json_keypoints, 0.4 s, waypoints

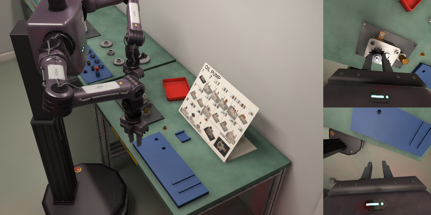R 373 -346 170, 0 1 -100, 82 -58 0, 29. L 338 128 110, 0 0 -100, 72 -69 0, 27. Base. Camera 490 -1447 1256, 0 77 -63, 100 0 0
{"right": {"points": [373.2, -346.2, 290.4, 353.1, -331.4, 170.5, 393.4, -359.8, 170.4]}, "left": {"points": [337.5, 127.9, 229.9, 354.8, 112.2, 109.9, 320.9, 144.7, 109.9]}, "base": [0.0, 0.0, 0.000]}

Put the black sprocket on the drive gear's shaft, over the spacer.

{"right": {"points": [373.0, -346.1, 290.8, 353.0, -331.4, 170.8, 393.3, -359.8, 170.8]}, "left": {"points": [337.6, 127.9, 229.4, 360.3, 107.0, 109.4, 315.6, 149.9, 109.5]}, "base": [0.1, -0.2, 0.000]}
